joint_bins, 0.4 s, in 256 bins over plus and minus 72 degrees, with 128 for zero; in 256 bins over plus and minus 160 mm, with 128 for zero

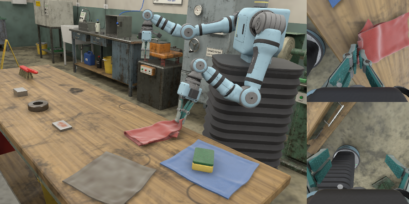R joints 70 0 45 0 -115 0, 552 -212 208, 0 0 -100, 0 -100 0, 120. L joints 6 12 119 -2 -109 111, 371 308 53, 27 23 -93, 88 33 33, 4. Torso joints 420. Camera 462 1321 484, 2 -94 -34, -100 -4 5

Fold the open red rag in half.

128 128 129 128 128 128 255 128 132 126 137 127 143 9 128
